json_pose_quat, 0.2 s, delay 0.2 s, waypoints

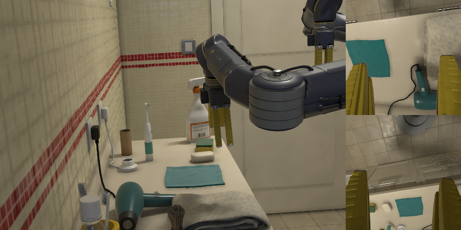R 365 0 305, 0 0 -100, -33 94 0, 110. L 548 346 190, 5 -15 -99, -59 80 -15, 110. Camera -31 1419 533, 55 -80 -22, -83 -56 -5
{"right": {"position": [0.365, 0.000, 0.305], "rotation": [0.001, 0.167, -0.986, 0.000], "gripper": 0.110}, "left": {"position": [0.548, 0.346, 0.190], "rotation": [0.000, -0.309, 0.948, -0.080], "gripper": 0.110}}

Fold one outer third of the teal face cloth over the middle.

{"right": {"rotation": [0.001, 0.167, -0.986, -0.001]}, "left": {"position": [0.559, 0.331, 0.201], "rotation": [0.017, -0.296, 0.953, -0.062]}}
